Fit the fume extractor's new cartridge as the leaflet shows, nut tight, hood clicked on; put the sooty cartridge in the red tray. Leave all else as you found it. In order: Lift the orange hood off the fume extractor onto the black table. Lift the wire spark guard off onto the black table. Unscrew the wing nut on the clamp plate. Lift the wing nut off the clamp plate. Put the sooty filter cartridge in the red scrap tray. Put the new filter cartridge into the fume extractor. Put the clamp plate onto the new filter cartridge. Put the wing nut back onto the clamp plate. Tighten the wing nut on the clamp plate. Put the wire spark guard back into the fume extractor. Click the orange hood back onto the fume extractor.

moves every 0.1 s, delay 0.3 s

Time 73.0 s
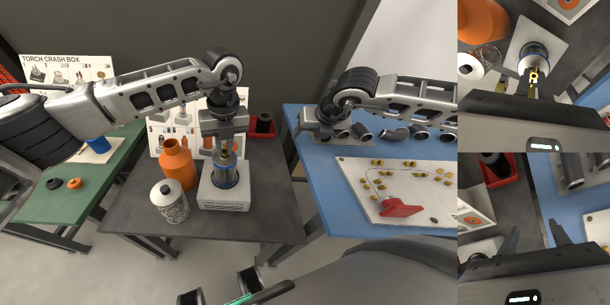C547 R562582345504591542600500490061e619531281 L497579324500600500600500494017e434532289 E483547

L500501500500548500500
L500501500500549500500
L500501500500549500500
L500501500500546500500
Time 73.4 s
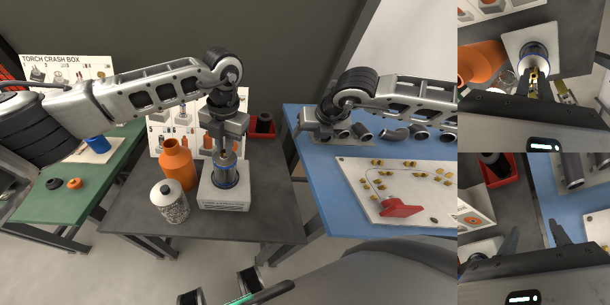C547 R562582345504591542600500490061e619531281 L497579324500600500579500438017e434531289 E483547

L500499500500530500500
L500497500500512500500
L500496500
hold
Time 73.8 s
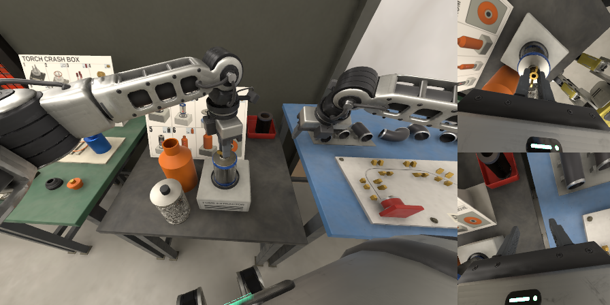C547 R562582345504591542600500490061e619531281 L497579324500600500524500403017e434531289 E483547

hold
L500498500
L500500500
hold
L500500500500500500523
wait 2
